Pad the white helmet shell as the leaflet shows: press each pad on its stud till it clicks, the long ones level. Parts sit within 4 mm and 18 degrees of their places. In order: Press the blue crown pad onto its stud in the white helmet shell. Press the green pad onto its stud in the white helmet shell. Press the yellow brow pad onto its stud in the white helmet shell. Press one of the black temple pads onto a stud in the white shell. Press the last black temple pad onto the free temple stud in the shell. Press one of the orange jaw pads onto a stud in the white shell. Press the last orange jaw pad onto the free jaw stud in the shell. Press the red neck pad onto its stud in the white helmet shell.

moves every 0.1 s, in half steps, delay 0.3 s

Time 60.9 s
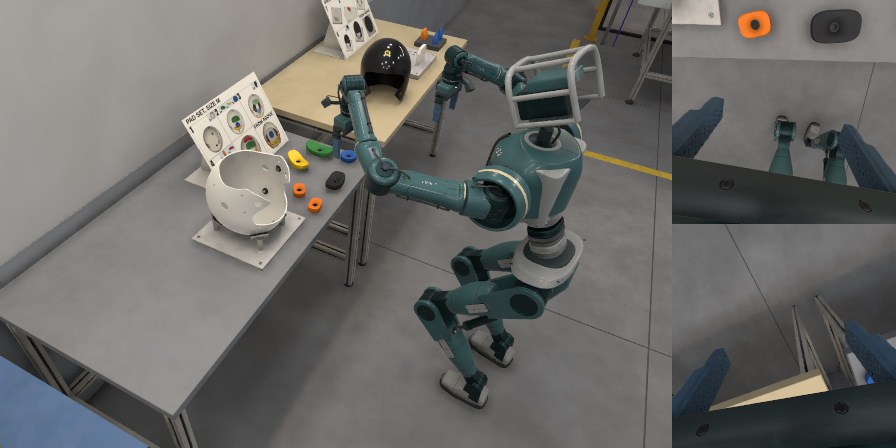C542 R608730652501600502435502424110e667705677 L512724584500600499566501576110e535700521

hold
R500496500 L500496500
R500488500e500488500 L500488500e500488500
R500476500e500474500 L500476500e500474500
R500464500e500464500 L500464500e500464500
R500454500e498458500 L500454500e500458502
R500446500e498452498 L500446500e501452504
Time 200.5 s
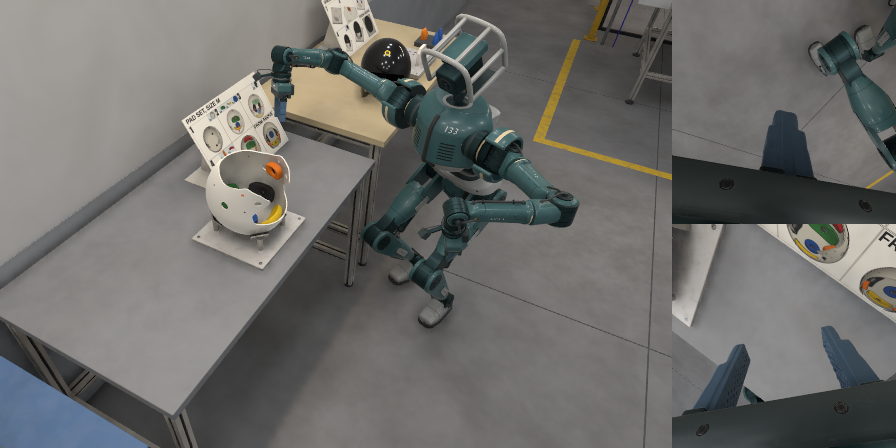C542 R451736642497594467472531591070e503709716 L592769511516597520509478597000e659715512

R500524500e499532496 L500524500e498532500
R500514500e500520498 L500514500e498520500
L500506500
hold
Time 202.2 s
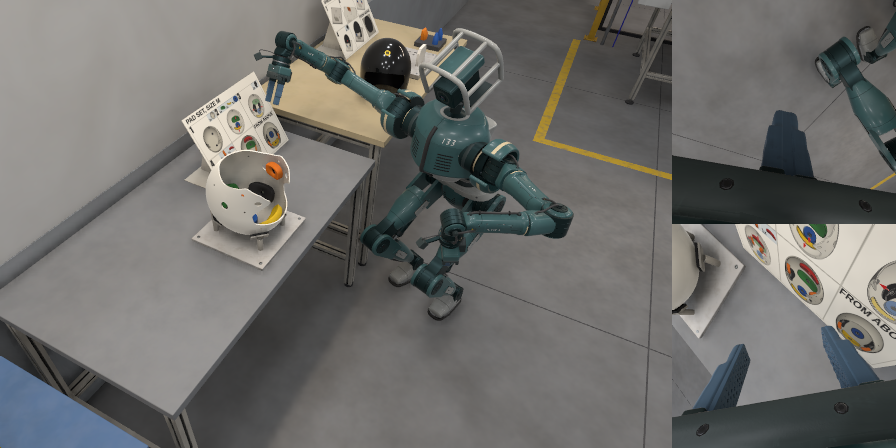C542 R443725654479586453458535584070e507722721 L592778511516597520509478597000e659726512

R486464575493500517500
R486470579493500517500
R487478581493500517500
R485484581492500515500
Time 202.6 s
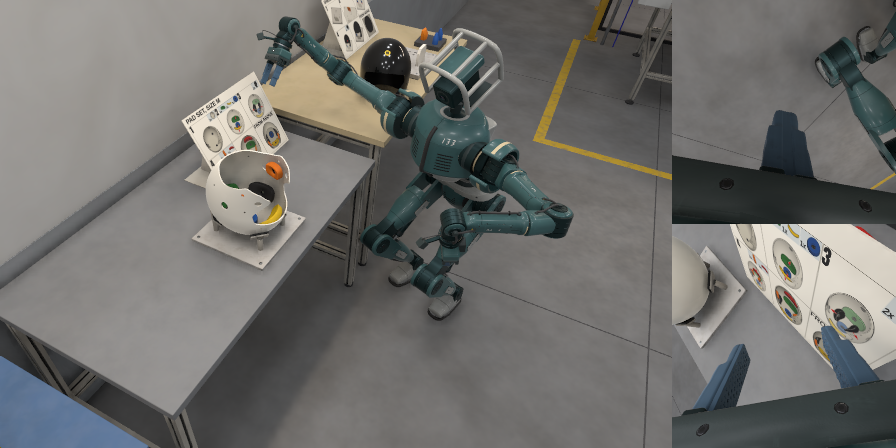C542 R438712671466577446451534580070e509725725 L592778511516597520509478597000e659726512

R482492580494498513500
R480502578494498513500
R478516578496498513500
R476526577496496511500
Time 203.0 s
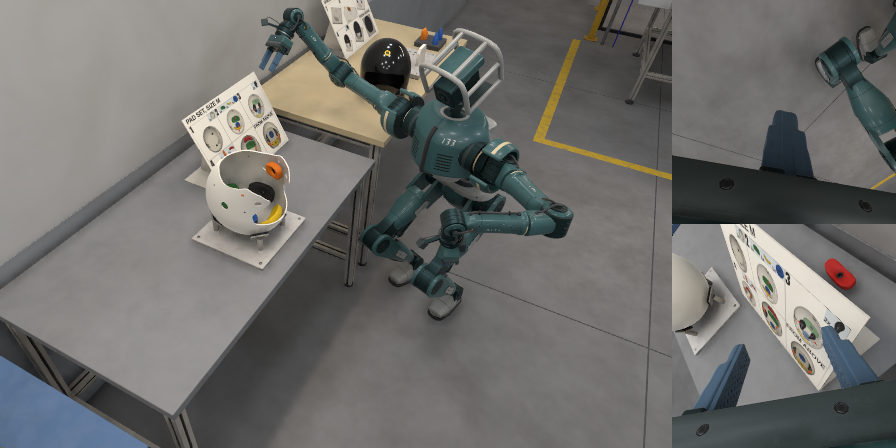C542 R435706688457569442446533578070e511728727 L592778511516597520509478597000e659726512

R472538567497494509500
R467550558497494507500
R463560550499494506500
R462564542501496508500
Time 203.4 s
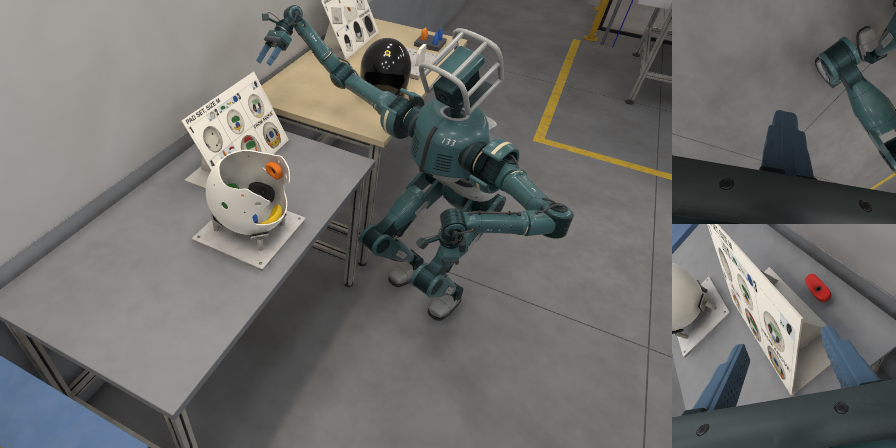C542 R431708705453563438441531575070e512730728 L592778511516597520509478597000e659726512

R462568526503496508500
R457572513505496507500
R454572493505498505500
R456570477505500503500
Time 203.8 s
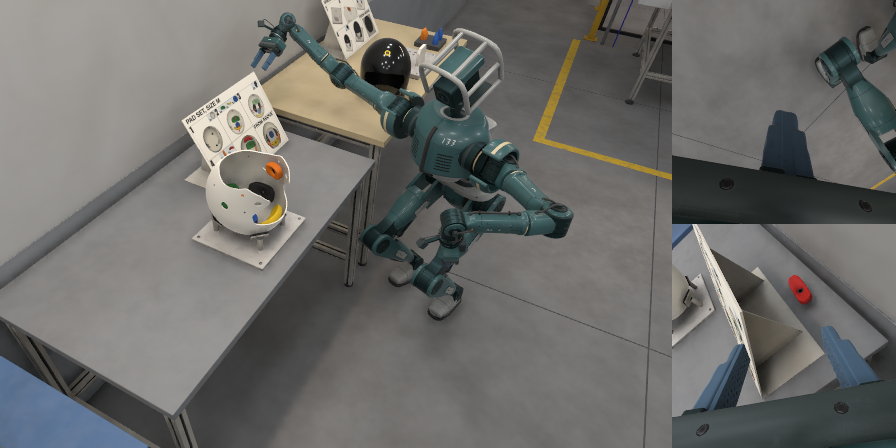C542 R424720716453559435437528572070e512730728 L592778511516597520509478597000e659726512

R456566464505500503500
R455560459505500505500
R452556453503502508500
R452556453504502512500
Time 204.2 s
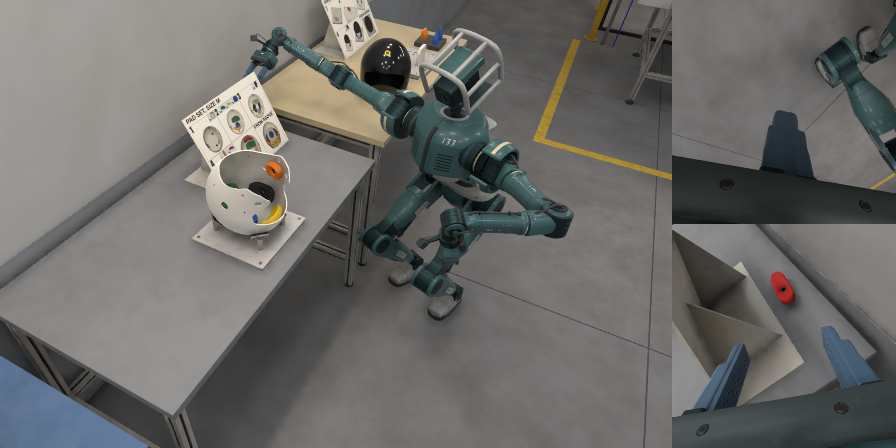C542 R415735715452560436434523571070e510732727 L592778511516597520509478597000e659726512

R456556454502504514500
R461554458502504514500
R463552461502506514500
R466550463502506514500
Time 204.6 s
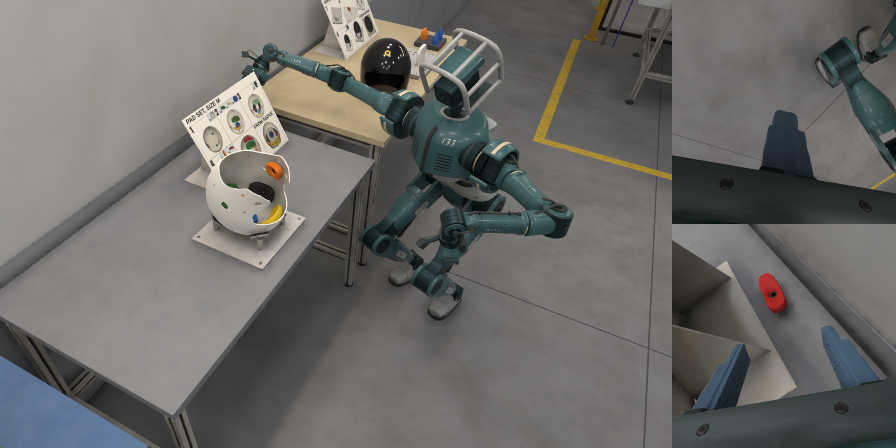C542 R405748706448559438433517573070e509733725 L592778511516597520509478597000e659726512

R471548468502508512500
R476548475502508510500
R483544482501508508500
R488540486501508508500
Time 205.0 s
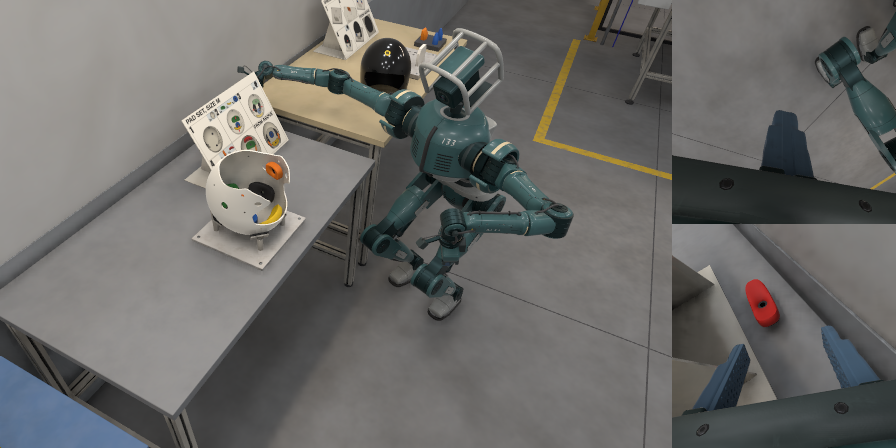C542 R397759698440555442435509575070e508735725 L592778511516597520509478597000e659726512

R493524493
hold
hold
hold
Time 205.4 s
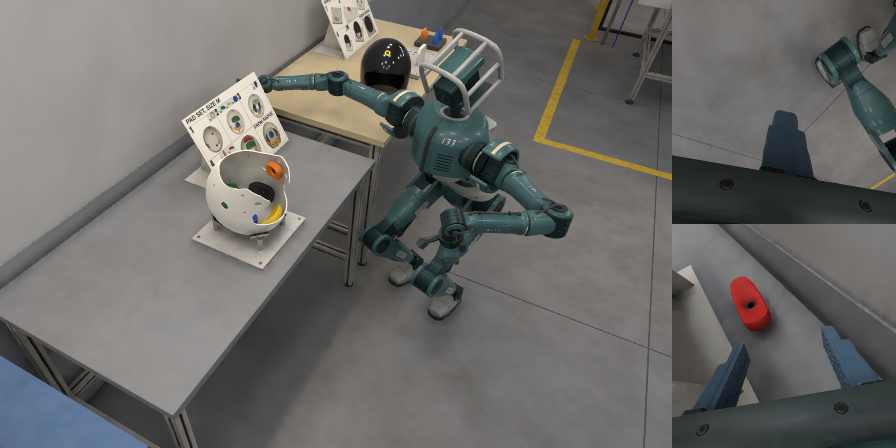C542 R393768694433551446439504579070e508737725 L592778511516597520509478597000e659726512

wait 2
R501498506 B500500502
R505500517500502500500 B500500505
R509500529500504500500 B500500509
R512500539500506500500 B500500512
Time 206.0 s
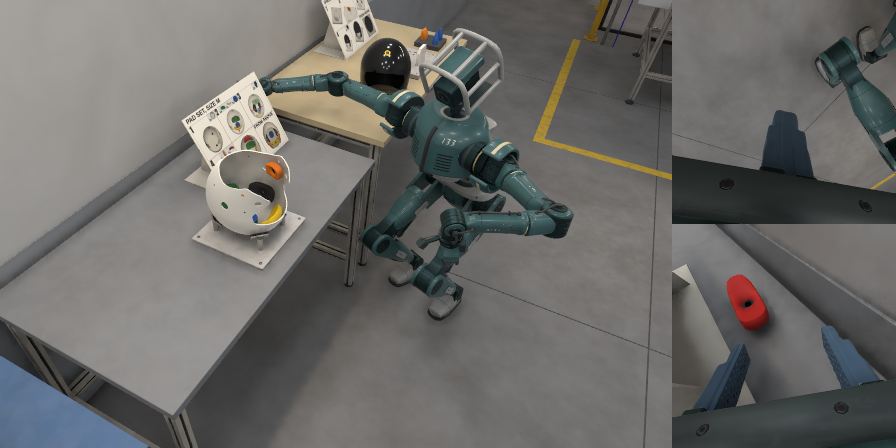C542 R393769694433551446440504580070e508737725 L592778511516597520509478597000e659726512

R513500546500506500500 B500500515
R515500554500508500500 B500500518
R518500560500508500500 B500500520
R521500566500508500500 B500500522
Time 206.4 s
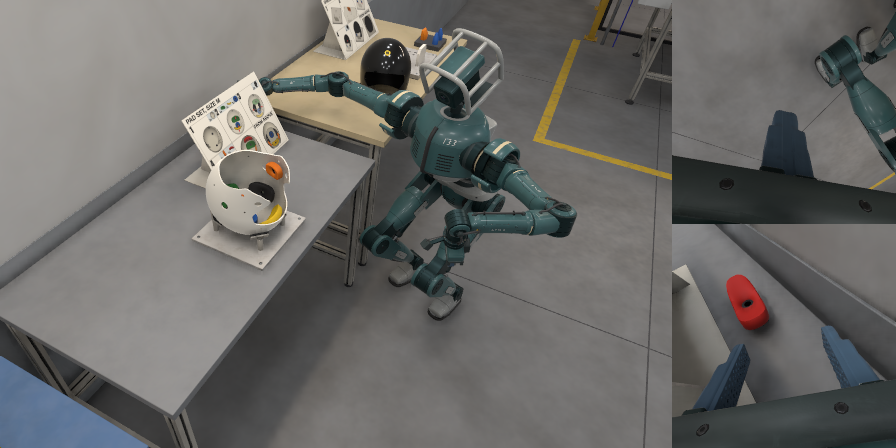C542 R393769694432551447440504580070e508738725 L596778511515597521506478597000e662726513

R521502568500508500500 B500500523
R519500566500510500500e526516524 B500500522
R519500566500510500500 B500500522
R518500562500508500500 B500500521
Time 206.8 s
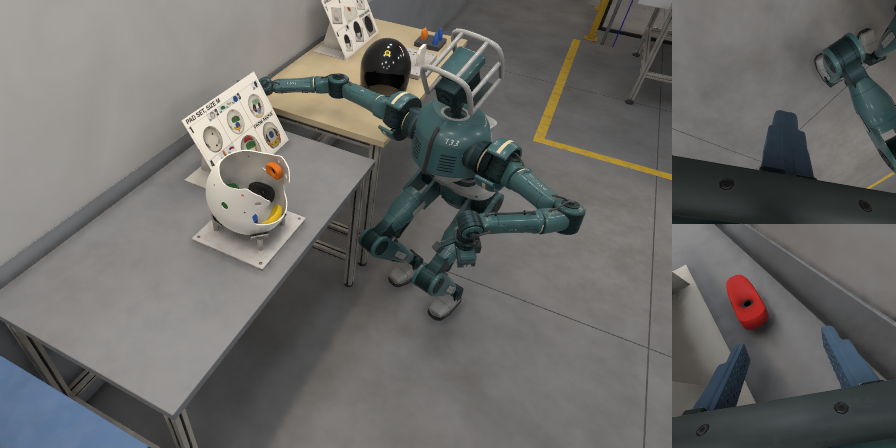C542 R393769694432551446440504580070e508739724 L604778510514597521501478598000e669726516

R517500556500506500500 B500500519
R514500548500506500500 B500500516
R511500541500506500500 B500500513
R507500529500504500500 B500500510
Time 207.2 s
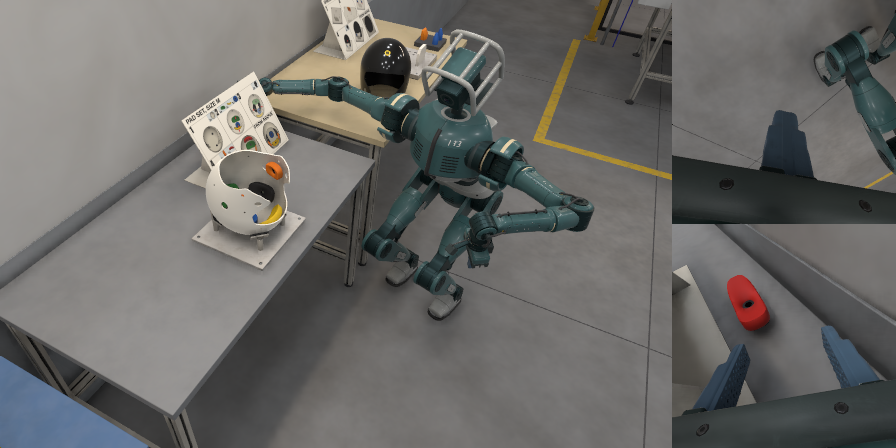C542 R393769693432551446440504580070e508742722 L611778510513597522495478597000e677726520

R505502519 B500500507
R504500510500502500500
R500500502
hold
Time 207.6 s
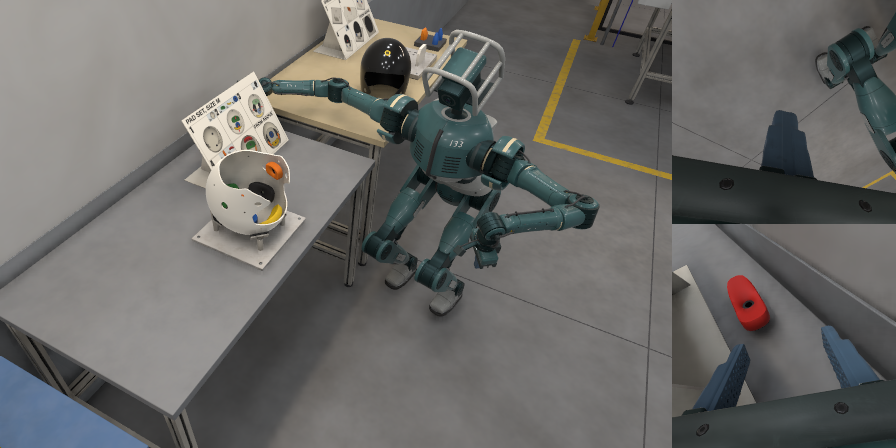C542 R393769693432551446440504580070e508743721 L616778510512597523491478597000e682726523

hold
hold
R498498490505494503500
R497496482509486505500
R494496475511480506500
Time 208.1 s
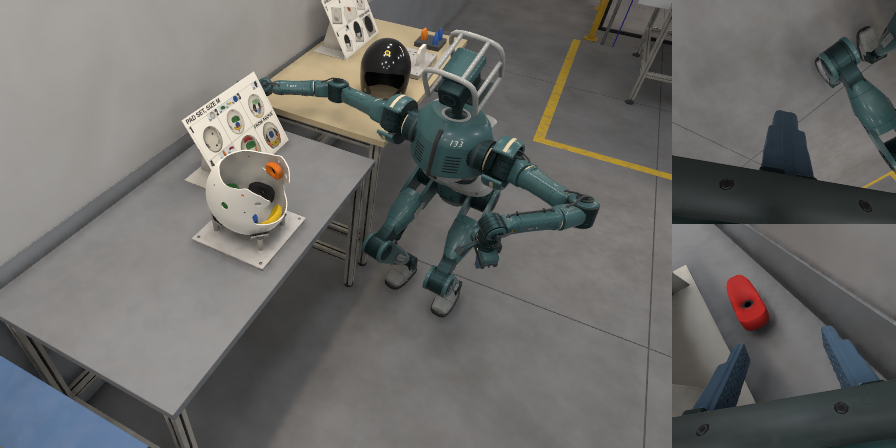C542 R393769693432551447440504580070e508743721 L617778510512597523491478597000e682726523

R492498473513480508500
R492502473513480508500
R492506475513480506500
R490510477513480506500
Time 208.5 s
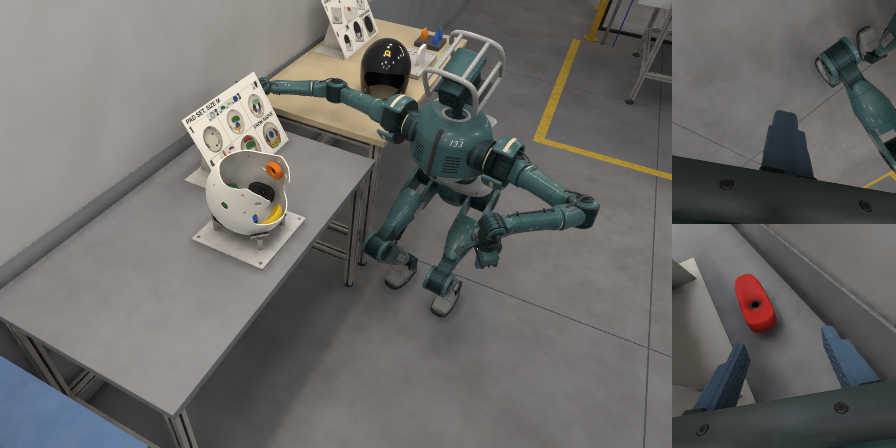C542 R392769690435551443433498574070e506742719 L617778510512597523491478597000e682726523

R486510478511482506500
R485512480507488505500
R485512482
hold
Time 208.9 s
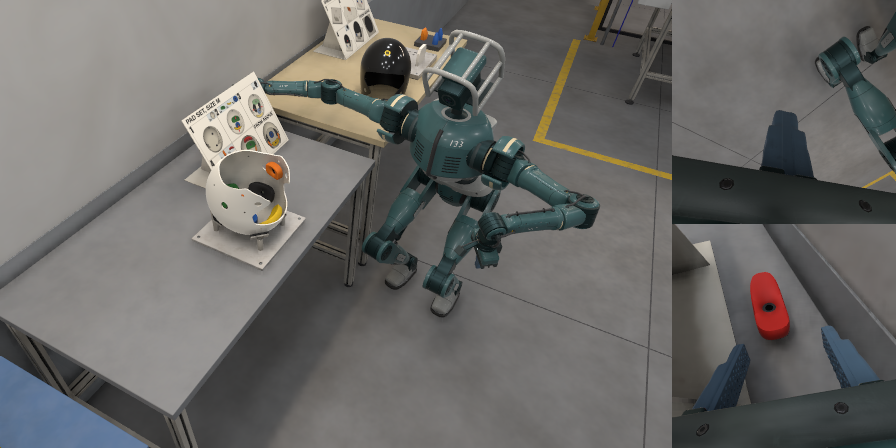C542 R391770684441554440423487563070e500741713 L617778510512597523491478597000e682726523

hold
hold
hold
R500500498
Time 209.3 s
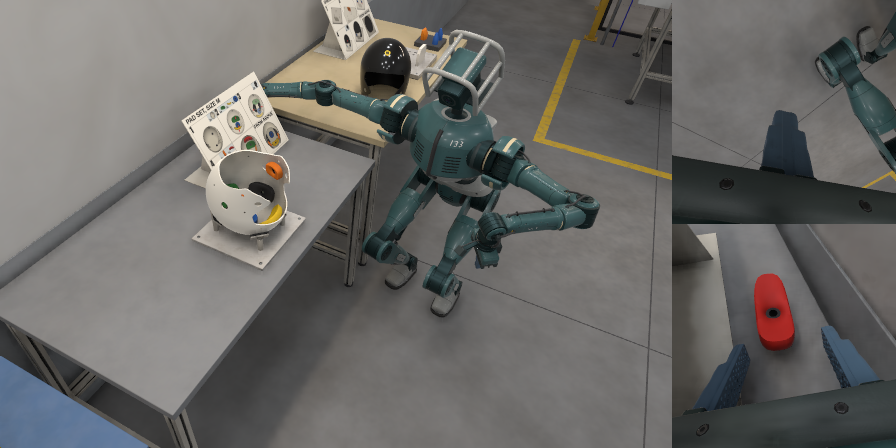C542 R389773680444555438420484558070e496739707 L617778510512597523491478597000e682726523

R497502496
R495506493
R493508491
R493508491
R493506495
